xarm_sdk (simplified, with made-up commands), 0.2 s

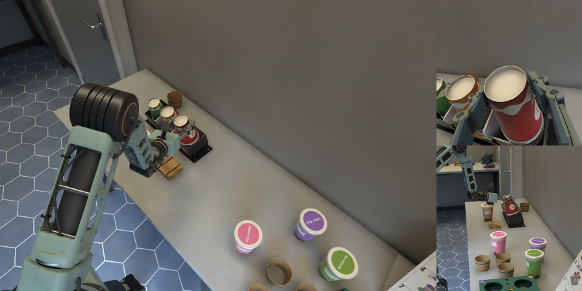R 619 330 187, 89 38 -25, 42 -90 11, 63. Base. Camera 178 -221 915, 49 40 -78, 69 -72 6
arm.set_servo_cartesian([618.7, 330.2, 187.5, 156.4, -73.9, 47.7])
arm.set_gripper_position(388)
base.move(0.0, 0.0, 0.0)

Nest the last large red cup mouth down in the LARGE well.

arm.set_servo_cartesian([619.8, 330.1, 183.0, 156.9, -73.5, 47.2])
arm.set_gripper_position(382)
base.move(0.1, -0.2, 0.0)
